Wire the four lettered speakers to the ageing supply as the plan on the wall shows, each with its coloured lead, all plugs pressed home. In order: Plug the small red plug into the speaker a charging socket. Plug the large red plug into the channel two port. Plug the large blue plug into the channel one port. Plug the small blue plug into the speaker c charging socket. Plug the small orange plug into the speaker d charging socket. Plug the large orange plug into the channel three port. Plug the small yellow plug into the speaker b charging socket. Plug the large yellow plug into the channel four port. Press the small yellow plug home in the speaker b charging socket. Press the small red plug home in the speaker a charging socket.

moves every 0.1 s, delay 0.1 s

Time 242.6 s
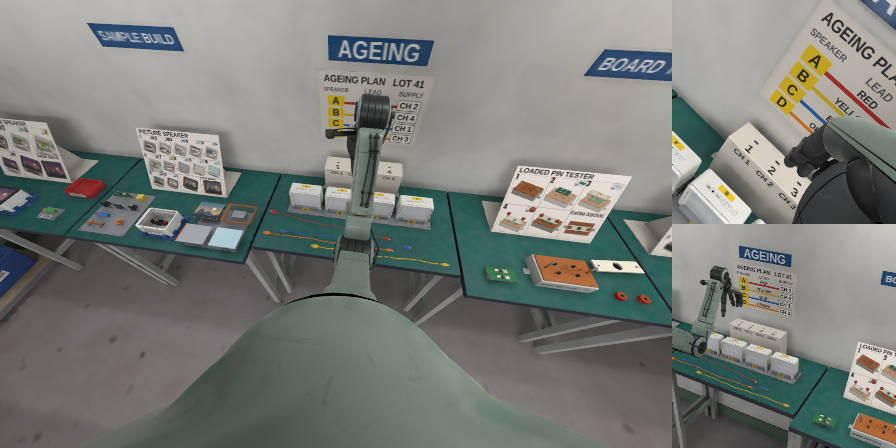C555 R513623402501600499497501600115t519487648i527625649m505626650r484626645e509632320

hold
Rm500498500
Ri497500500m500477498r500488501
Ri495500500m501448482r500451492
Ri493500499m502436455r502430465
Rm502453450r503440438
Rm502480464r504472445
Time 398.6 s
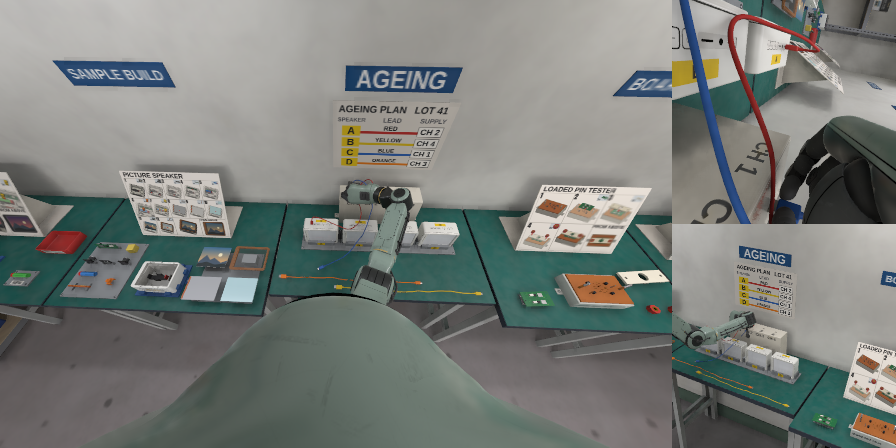C555 R518678424487545588401502484001t522543629i525571631m508554576r486552567e521645302

hold
hold
R499500500
R499500500500498500500
R499500500500496500500t502511494i502489494
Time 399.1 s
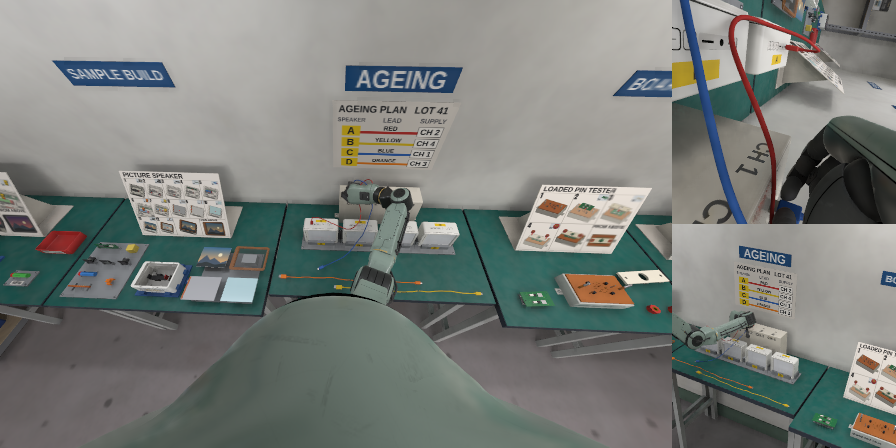C555 R518678424487546588401502484001t521542629i524571631m508554576r486552567e521645302

R500500499500496500500t502510495i502490495
R500500499500497500500t502506497i501494497m500500499
R499500500500500500500
R499501500500503500500
R499501499500504500500t502507497i501493496
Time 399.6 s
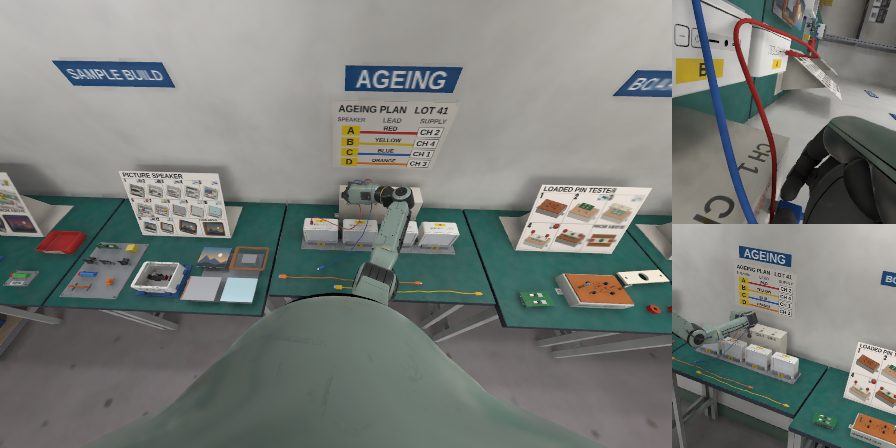C555 R517678424483545588402502481001t521542629i524571631m508554575r486552567e522644304

Rt502508496i502492496m500500501
R500501500500501500500t501507497i501493497
Rt502508496i502492496
Rt502509496i502491496
Rt502510495i502490495
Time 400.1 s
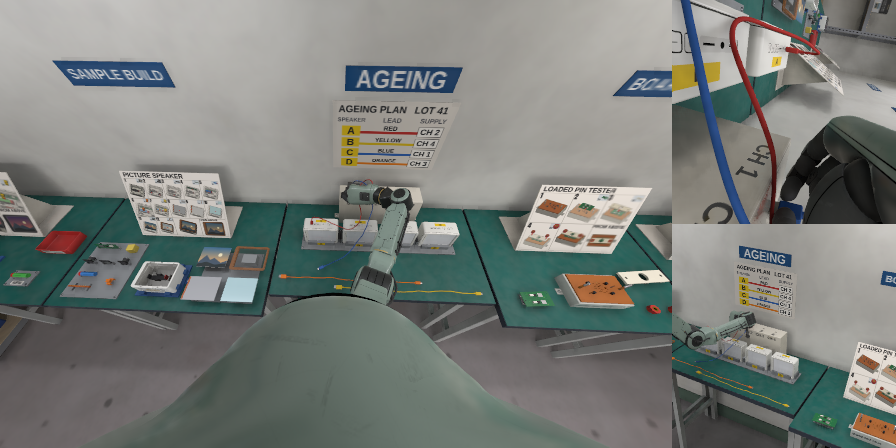C555 R517678424486545588401502484001t522542629i524571631m508554576r486552567e521645302

Rt502512495i502489494
Rt502513494i501488493
R500501501500501500500
R500501501500504500500
R499500501500506500500
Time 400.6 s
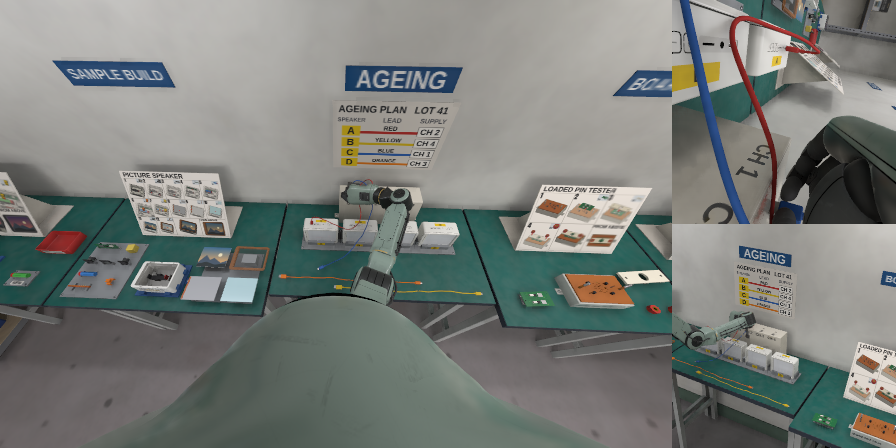C555 R517678424488546588401502485001t521542629i524571631m508554576r486552567e521646302

R499500501500507500500
R500500501500508500500t502512494i502489494
R500501501500508500500t502510495i502490495
R500501500501507500500t501507497i501494497m500500499
Rt502508496i502493496
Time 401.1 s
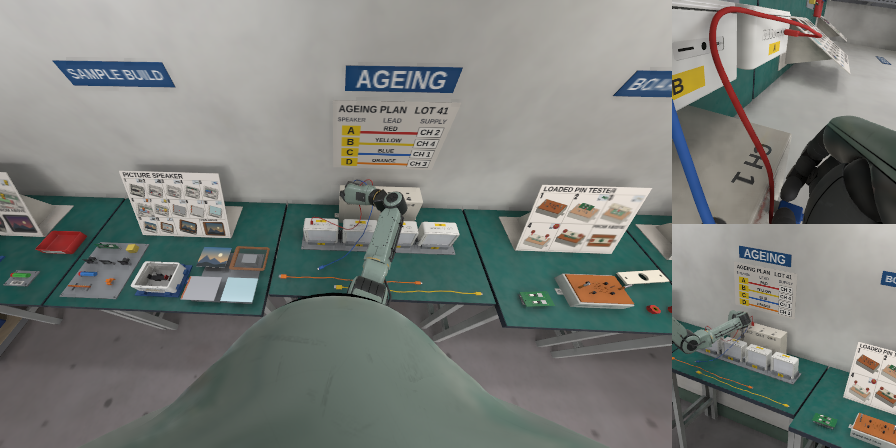C555 R518678424500546589400502499001t521542629i524571631m508554576r486552567e517650297

R500501500500499500500t502509496i502491496
R501501501500497500500t502510495i502490495
R501501501500497500500t502511494i501489494m500500501
Rt502513494i502488494
R500501500500499500500t502513493
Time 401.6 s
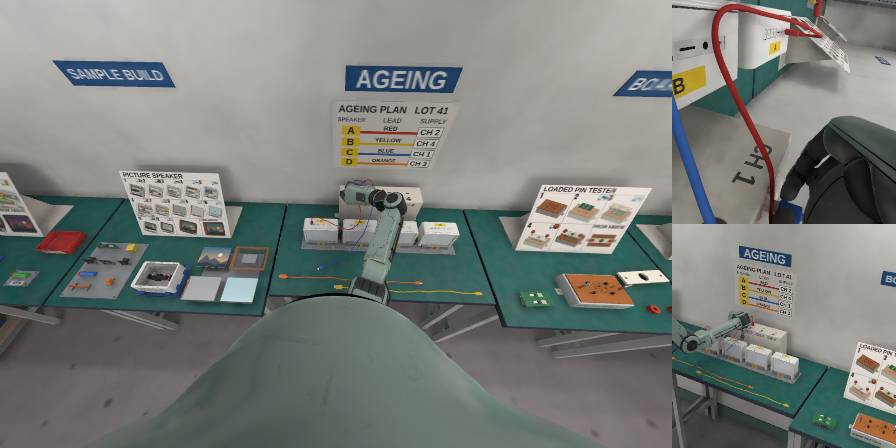C555 R518678424498545589400502498001t521542629i524571631m508554575r486552567e517650297

hold
Ri502487493
hold
hold
R501500500500500501500
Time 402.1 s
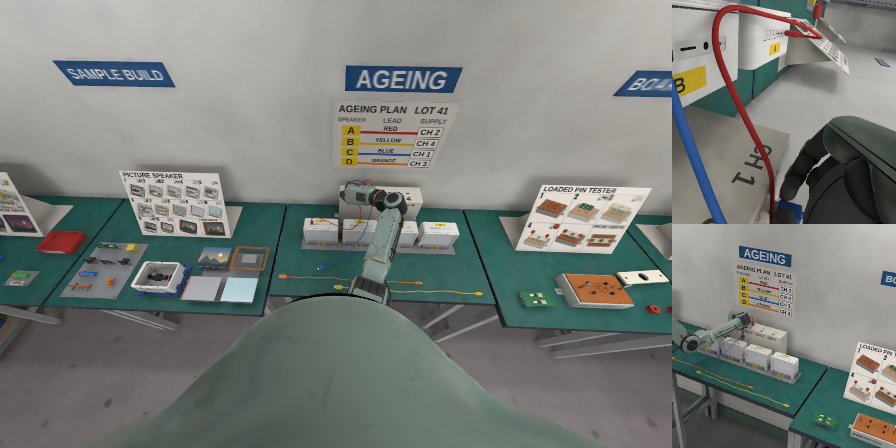C555 R518678424498545589400501497001t521543629i525571631m508554576r486552567e517650297

R501499499500500503500
R501499499500500505500
R501498500500500507500t502509495i501491495m500500499
R501499500500500505500t501506497i500494497
R500500500501500503500
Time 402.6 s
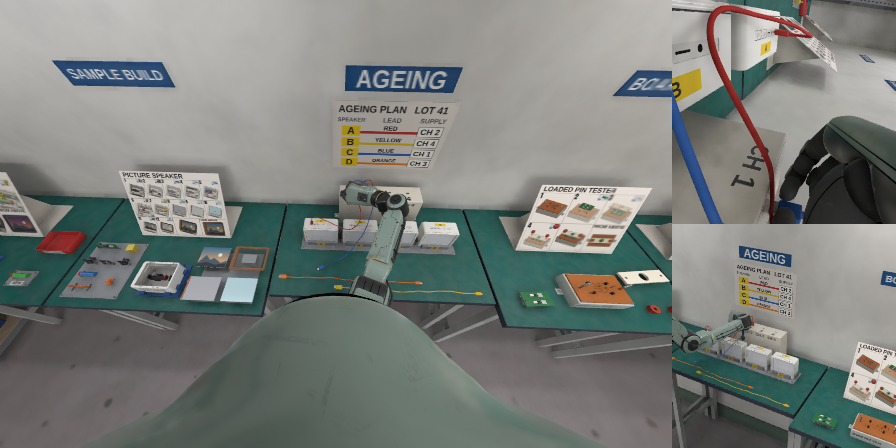C555 R518678424494545589400493497001t521543629i525571631m508554576r486552567e518649297

R500501500500498502500
R500502500
R500502501500501500500
R499502500500504500500
R499502500500502500500t502507497i501493497m500500501
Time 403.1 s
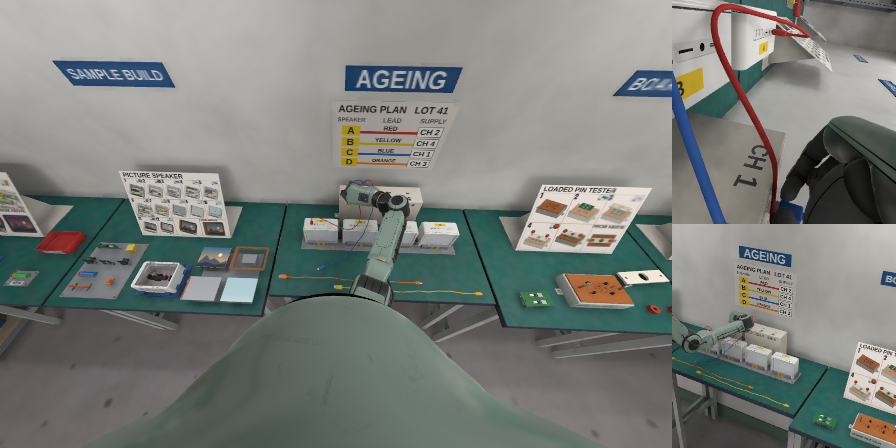C555 R518679424493545589400491496001t521543629i524571631m508554575r486552567e519649297

R500502500500499499500t502508496i501492496
Rt502507497i501493497
R500501500500499500500t502508496i501492496
Rt503509495i502491495
Rt503511495i502490495
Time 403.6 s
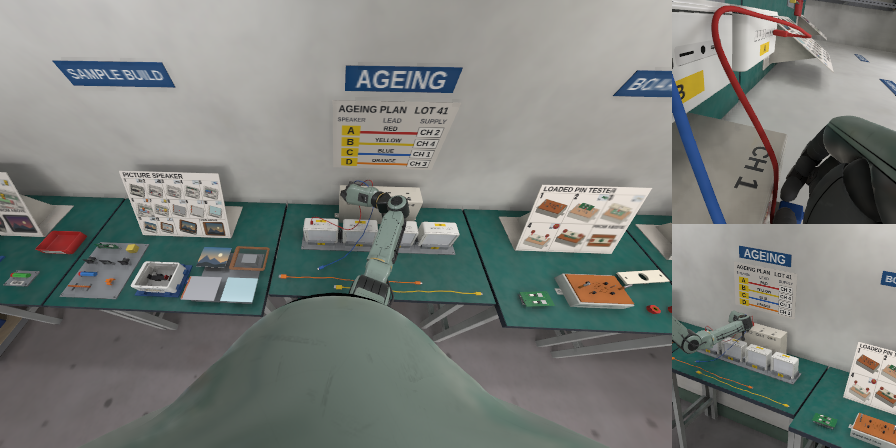C555 R518679424493545589400491497001t521543629i524571631m508554576r486552567e519649297

Rt503512494i502489494
Rt503513493i502488493
Rt503515492i503486492
Rt504518490i504483490
hold
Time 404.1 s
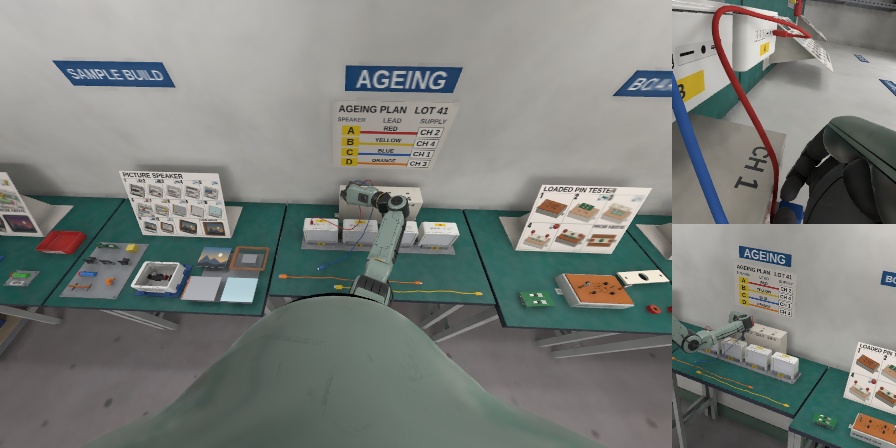C555 R518679424493545589400491497000t521543629i525571631m508554576r486552567e519649297

R500501501500499500500t504517491i504484491
R500502501500498500500t504518490i504483490
R500503500500497500500
hold
R500500501500501500500t505516492i503485492m500500499
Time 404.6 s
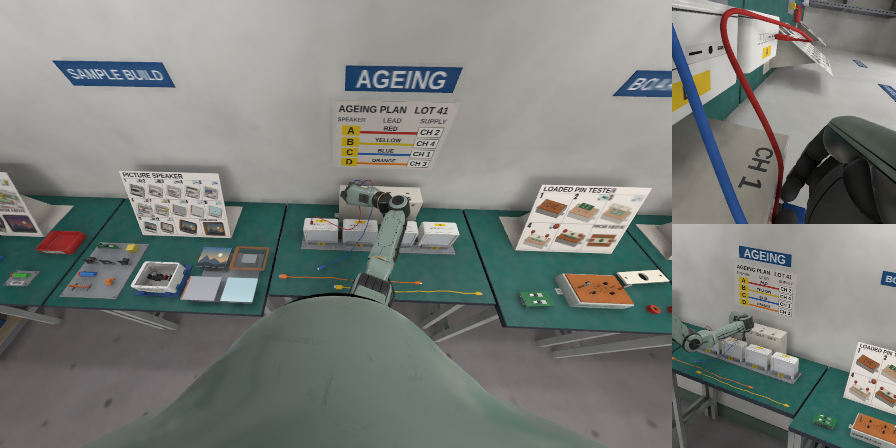C555 R518679424490544589401491494001t519543629i524571632m508554576r486552567e520648298

R500501501500504500500t504513494i502488494
R500502501500505500500t505515492i503486492
R500502500500504500500t505516491i503485491
R500502501500500500500t505518490i503483490
R500502501500497500500t505520489i504482489
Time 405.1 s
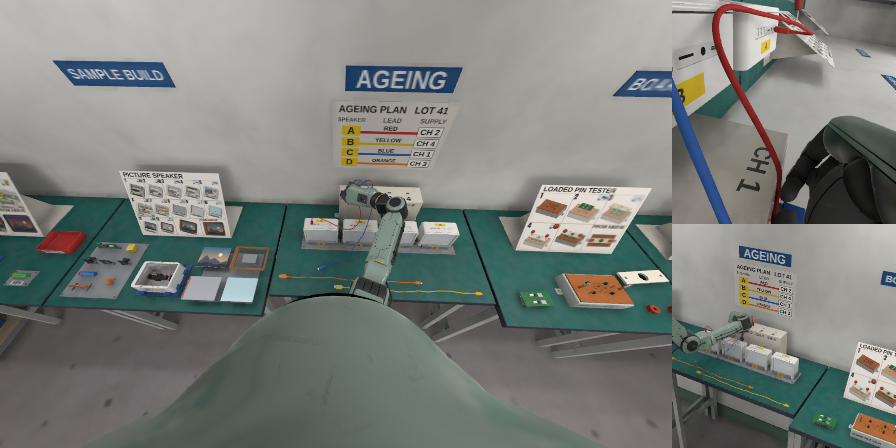C555 R518679424495544589400491499001t519543630i524570632m508554575r486552567e518650296

hold
hold
Ri503481488
Rt506518490i504482489
Rt507520489i504481488
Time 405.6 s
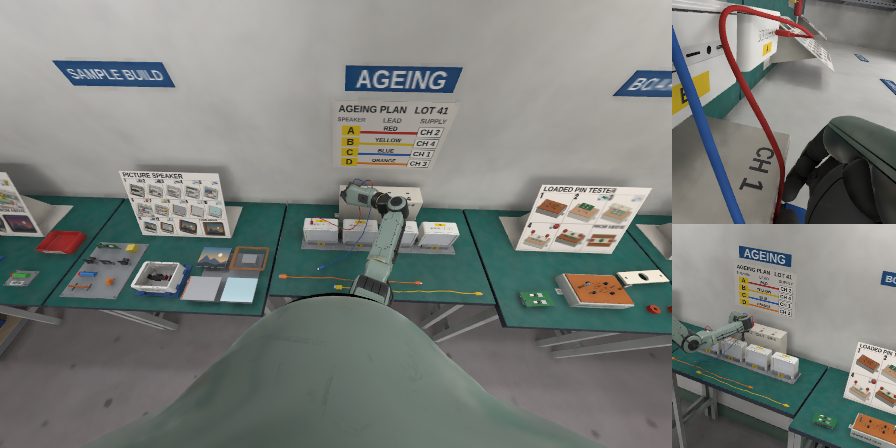C555 R518680424493545589400491497000t518543630i524571632m508554575r486552567e519649297

Rt506516491i503484491
Rt505511494i502488494m500500499r500501499
R500501500i502489494
Rm500500501
Rm500500501
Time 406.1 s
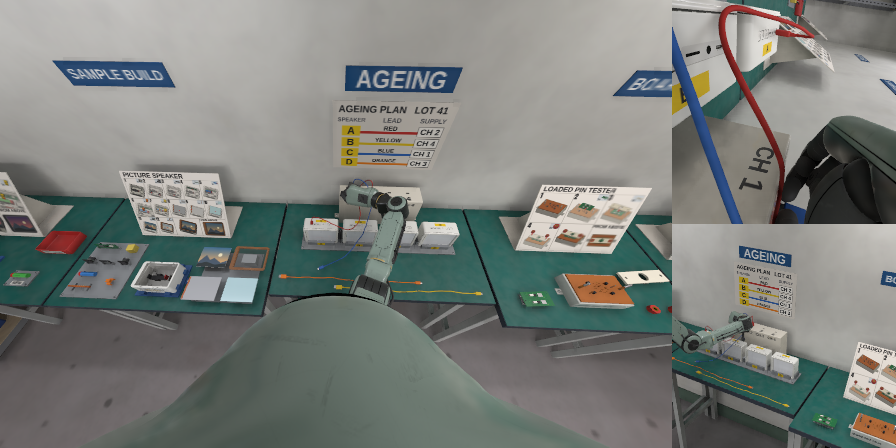C555 R518680424493545589400491497000t518543630i524571632m508554574r486553567e519649297

Rr500499501
hold
R500500500
R500498500
R500496500t505509495i502491495
R501495499t504507497i501493497
R501494499t503506497i501494497m500500501
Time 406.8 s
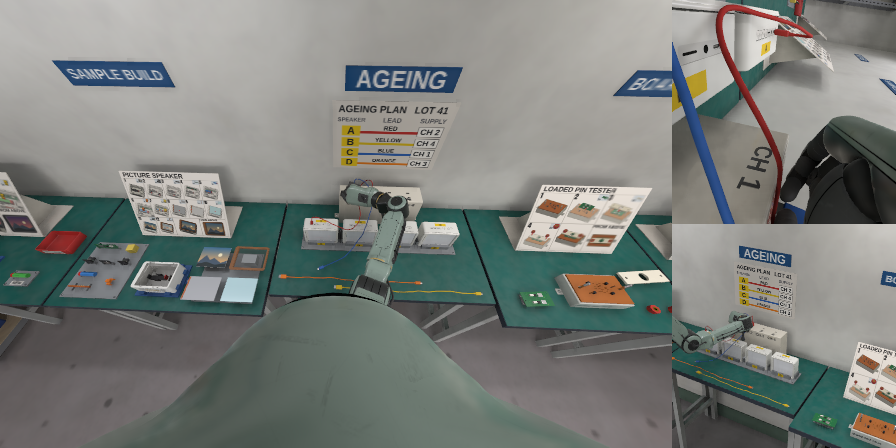C555 R518679424493545589400491497001t520543630i524571632m508554575r486552567e519649297

R500495500m500499502r500500501
R500496500r500499502
Rm500499502
hold
hold
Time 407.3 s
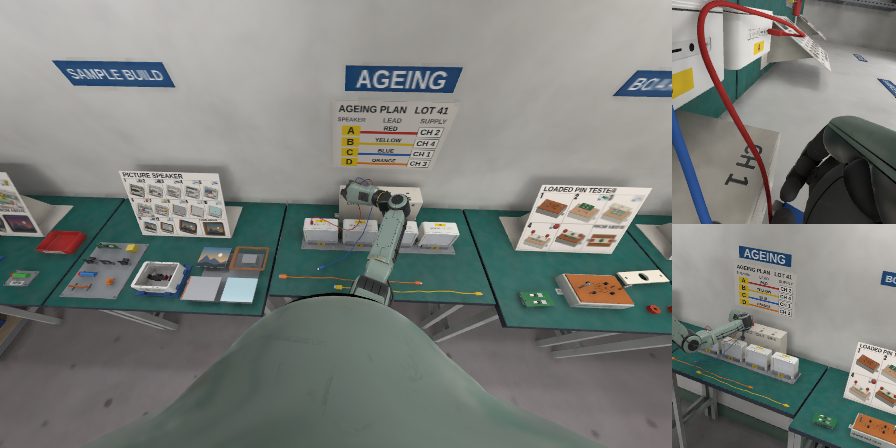C555 R518677423493545589400491497000t521542630i524571632m508553578r486551569e519649297

R500495500
R500490499
R501486496499503500500
R502485492498507500500
R505483485497511500500
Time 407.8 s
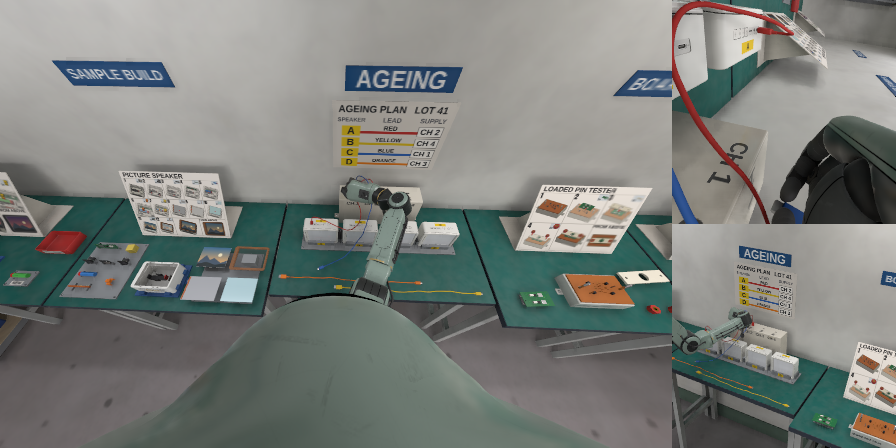C555 R519672422496546589400491500000t521542630i524571632m508553578r486551569e518650296

R508483479496515500500
R511485475496520501500
R513488472495523501500t501508496i501493496
R514489469494525502500i501492496m500501499r500501499
R515490468494526503500t502509495i502491495m500501498
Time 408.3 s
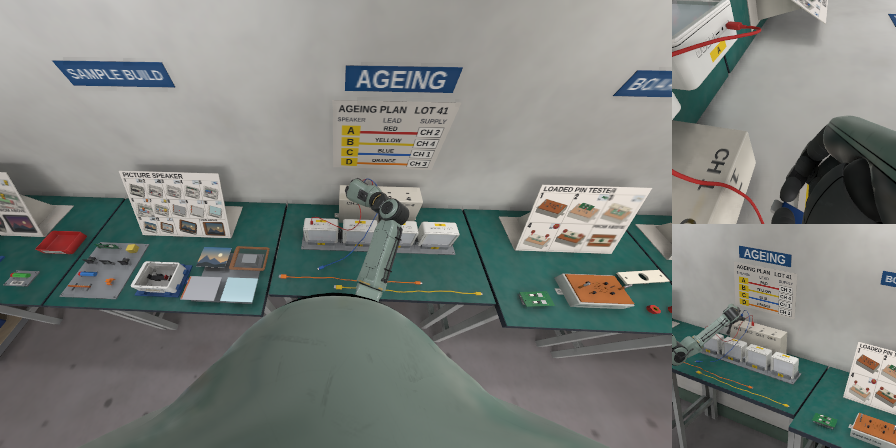C555 R524665410522553582405491531000t522542630i524571632m508553578r486551569e511659280

R516491470494527504500t502510495r500501498
R516494472493527505500i502490495
R516498476492526506500
R516502479492526508500
R516504481493526509500
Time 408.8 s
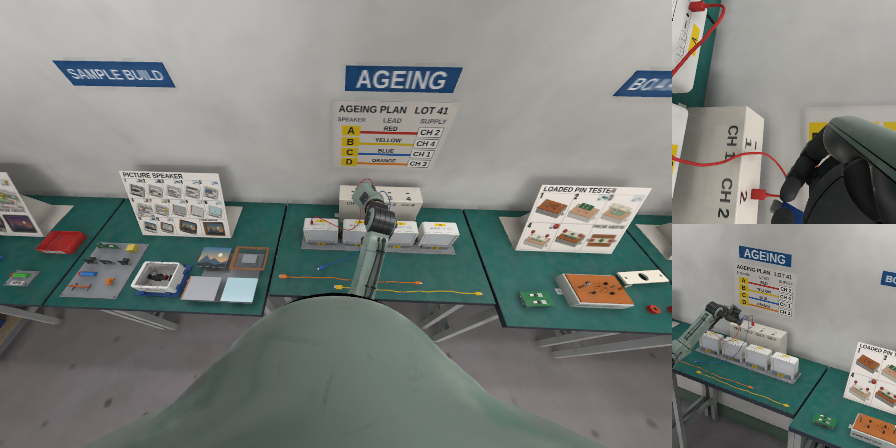C555 R535662391553567552437491577001t522542630i524570632m508554576r486552567e504663268

R515506481493525510500
R516507481494525511500
R516507481495525511500
R516506482496525512500
R516507482497526512500
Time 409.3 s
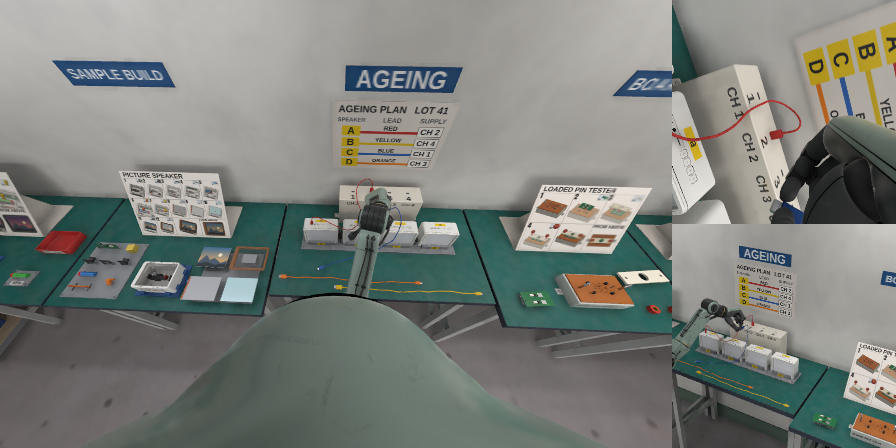C555 R543665379553583518482490598001t522542630i524570632m508554576r486552567e503663268

R516507482498526512500
R516507481500525512500
R516508480501525512500
R516508480502525512500
R517508482503525511500
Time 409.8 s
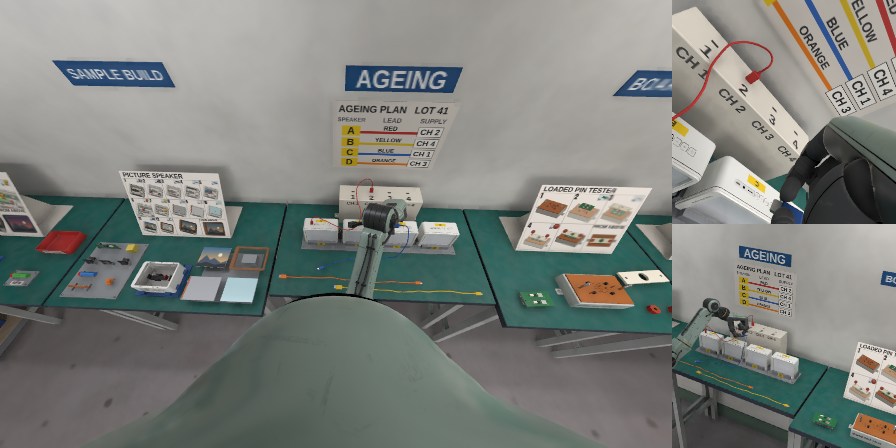C555 R550669368537593498527491596001t522542630i524570632m508554576r486552567e504663270

R517510483504525511500
R517512484505525510500
R516513485506525509500t501510495i501491496m500500499
R515514486507525508500t501509495i501492496
R514515487508525507500t501510495
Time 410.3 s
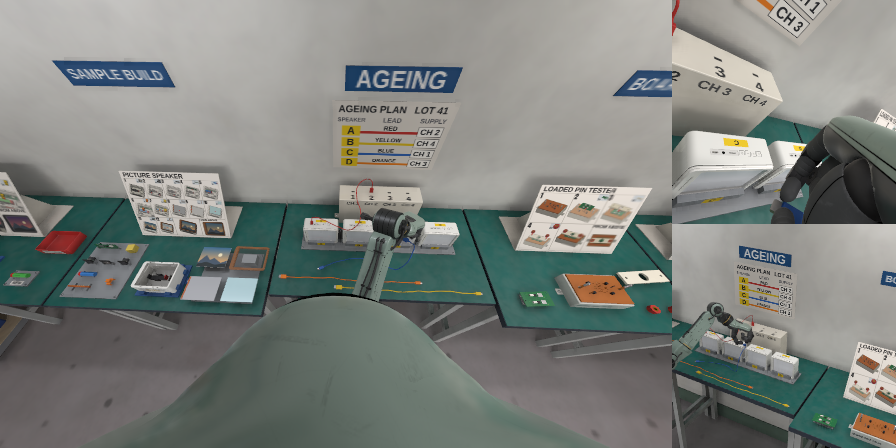C555 R559676358512599496574493567001t522542630i524570632m508554576r486552567e505663268

R515516488508526506500t501511495i502491495
R516516488509526505500
R515515487509525504500
R515514486510526503500t502510495
R515515487510526502500
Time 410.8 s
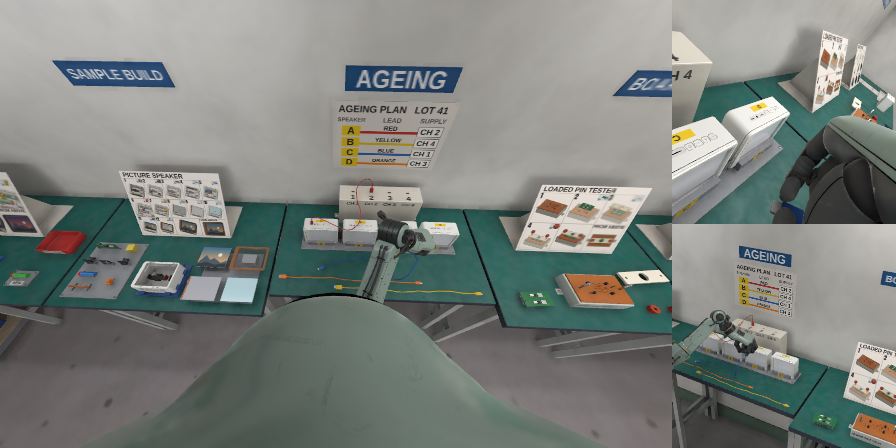C555 R566684352503600508596495527000t521543630i524571632m508554575r486552567e505664264

R515516488510525501500
R515515488511525500500
R515515488511526499500
R515515489510526497500
R515516490509526497500
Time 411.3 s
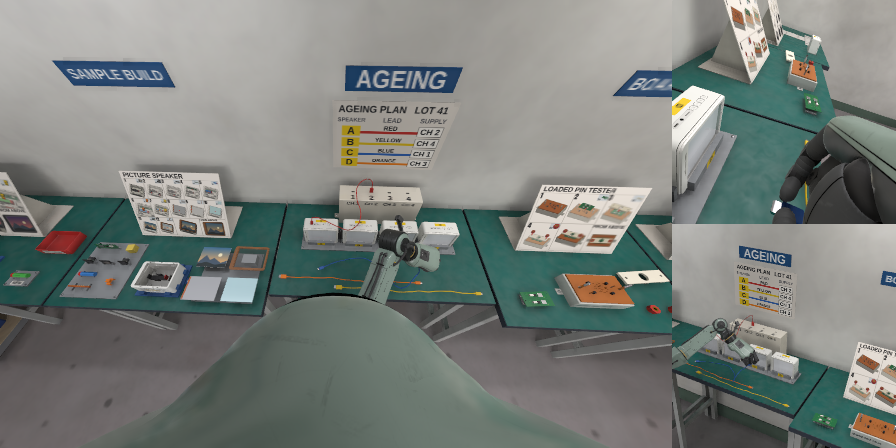C555 R576693346511595528596497472000t521543630i524570632m508554575r486552567e504665260

R514516491508526497500
R513515492507526496500
R512516494505527497500
R510517497503527498500
R509517501502528498500
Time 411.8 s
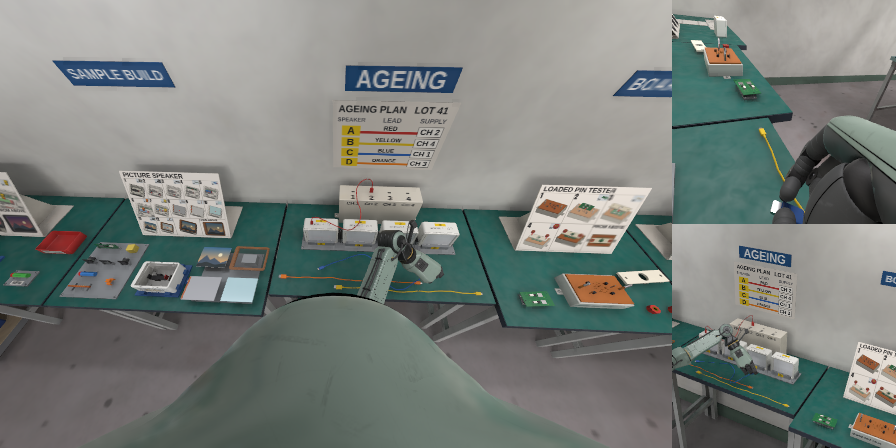C555 R584701342530590531574498432000t521543630i524570632m508554575r486552567e506664265

R509517502500528500500
R509516502499526501500
R508515503500524500500
R507514503500522500500
R508514502500519501500
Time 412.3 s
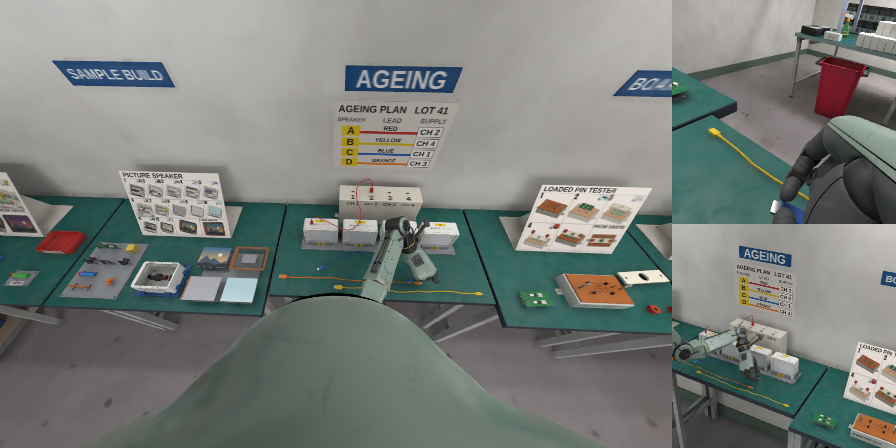C555 R590711342544589511527498404000t521543630i524570632m508554575r486552567e515656285

R509514502500517501500
R509513502500514501500
R509512502500511501500
R510512501500508501500
R512511501500505501500t503510494
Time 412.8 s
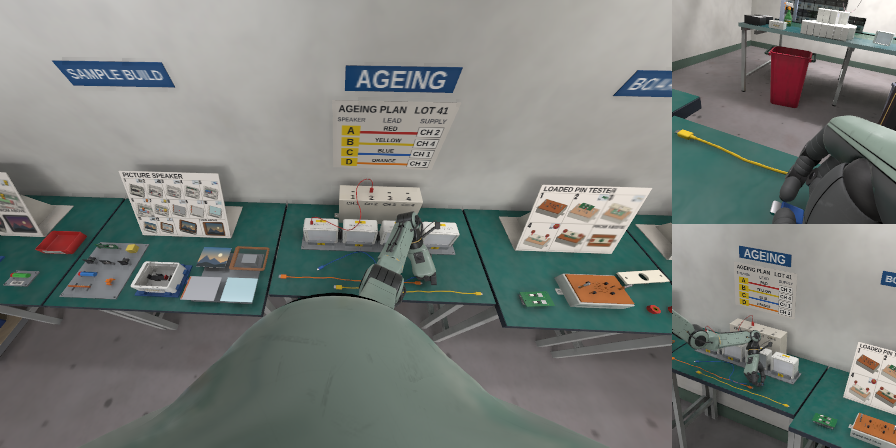C555 R595718343545589499501498400000t521543630i524570632m508554575r486552567e527643302

R512510501
R510507501
R507504501
Rt503509496
R501502500
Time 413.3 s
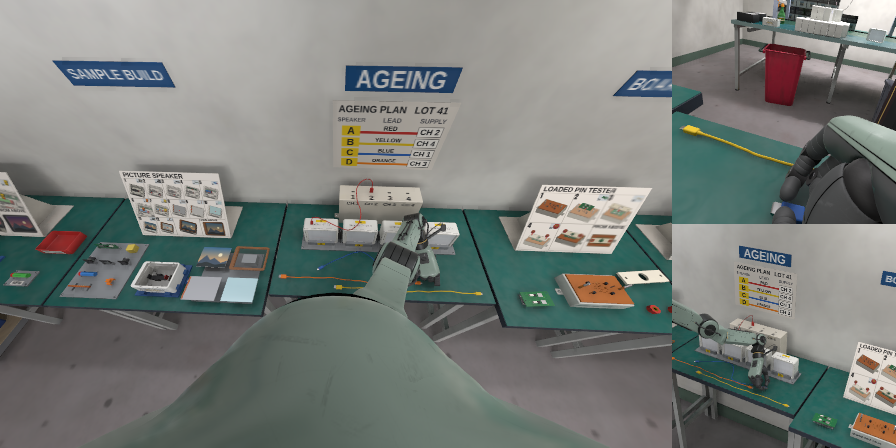C555 R601723343545589496496498400000t522543629i524571632m508554575r486552567e535631312

Ri501491496
hold
R500500500t502510496i501490495
hold
hold
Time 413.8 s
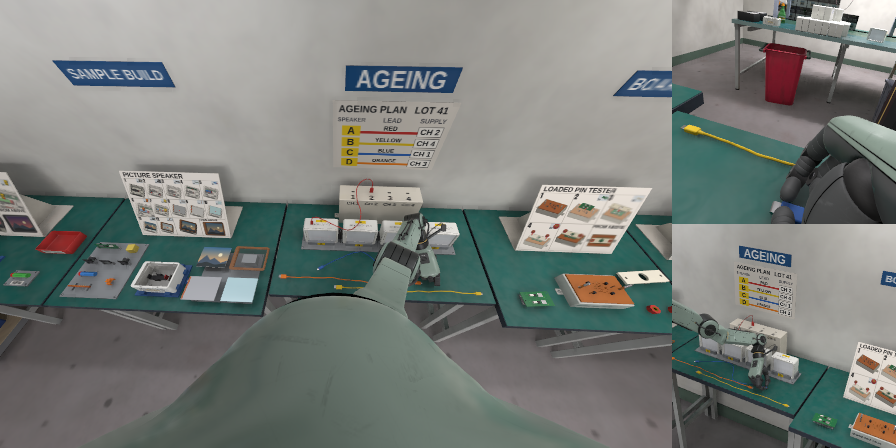C555 R601723343545589497496498400000t522543629i524571632m508554575r486552567e535631312

hold
Rt501507497i501493496
Rt500502499i500498499
Rt500499500i500501500
hold
Rt500498500i500502500
Rt500498500
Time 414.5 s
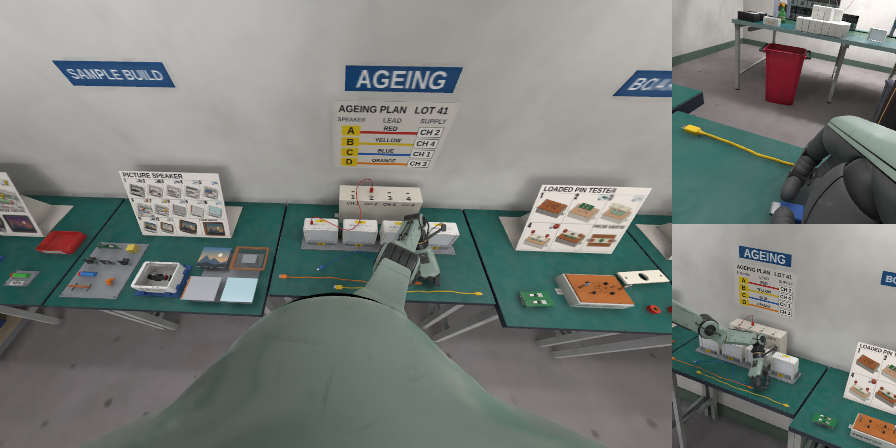C555 R601723343545589497496498400001t522543629i524571632m508554575r486552567e535631312

Rt500496500i499504500
Rt500494500i499506499m500499505r500498504
Rt500494500m500499507r500497507
Ri500503499m500500507r500497508
Ri500501499m500500507r500499507
